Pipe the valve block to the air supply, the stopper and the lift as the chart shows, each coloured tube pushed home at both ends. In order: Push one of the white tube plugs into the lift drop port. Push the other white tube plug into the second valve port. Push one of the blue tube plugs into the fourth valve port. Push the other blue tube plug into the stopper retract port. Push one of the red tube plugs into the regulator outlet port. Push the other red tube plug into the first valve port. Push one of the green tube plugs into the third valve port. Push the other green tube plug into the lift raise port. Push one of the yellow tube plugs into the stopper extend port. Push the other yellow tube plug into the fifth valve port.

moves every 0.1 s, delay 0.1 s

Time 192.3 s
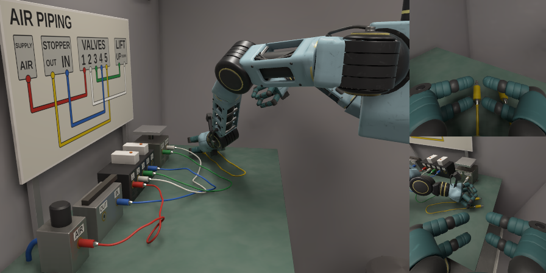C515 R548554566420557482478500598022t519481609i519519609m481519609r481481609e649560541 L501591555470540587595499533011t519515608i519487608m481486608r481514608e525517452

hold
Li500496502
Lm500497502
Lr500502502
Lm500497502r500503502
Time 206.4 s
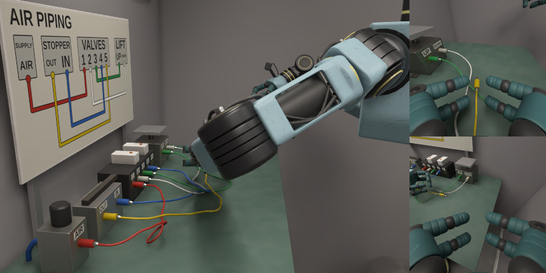C515 R548554565420557482478500598022t519481609i519519609m481519609r481481609e649560541 L505584497502539592600500498022t519519609i519481609m481481609r481519610e516538374

L500503501
hold
L501500500
hold
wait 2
L500505501t500498499i500502499m500503498r500497498
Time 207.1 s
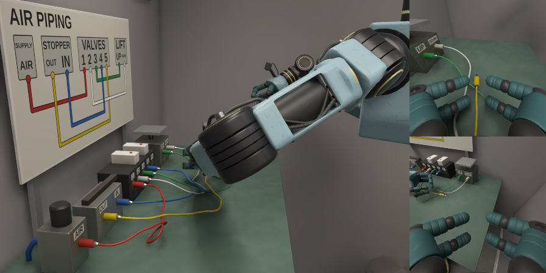C515 R548554565420557482478500598022t519481609i519519609m481519609r481481609e649560541 L505585497503541591600500497022t519519609i519481609m481481609r481519610e516538375

L500510503500501500500t500494496i500509495m500509494r500491494
L499514504t500498499i500503499m500503498r500496498
L499516503t500494497i500509495m500509495r500491495
L500514502t500499501i500501501m500501501r500499501
L500511500t500495498i500507497m500507497r500494497
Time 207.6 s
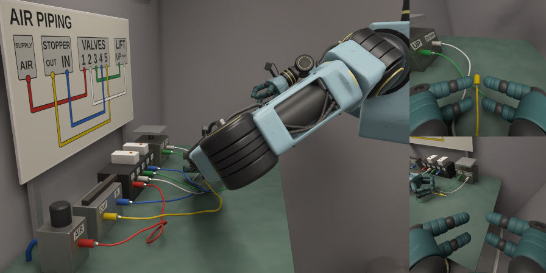C515 R548554566420557482478500598022t519481609i519519609m481519609r481481609e649560541 L505589498504541591600500496010t519514607i519488606m481488605r481512605e517543377

Lt500502503i500496504m500496504r500504504
L500503500
hold
Lr500503502
hold
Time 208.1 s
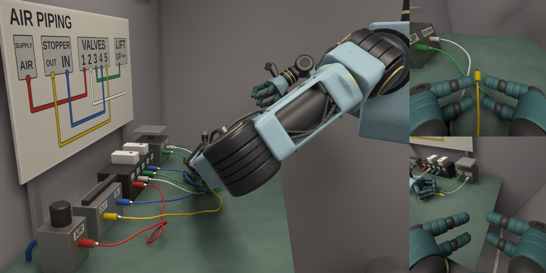C515 R548554566420557482478500598022t519481609i519519609m481519609r481481609e649560541 L505592499504541591600500496014t519515609i519485609m481486609r481514609e518544377

L501499499
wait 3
L501499499
hold
hold
Lt500495500i500505500m500505500r500495500
hold
Lt500495500i500505500m500505500r500495500
Lt500495500i500505500m500505500r500495500
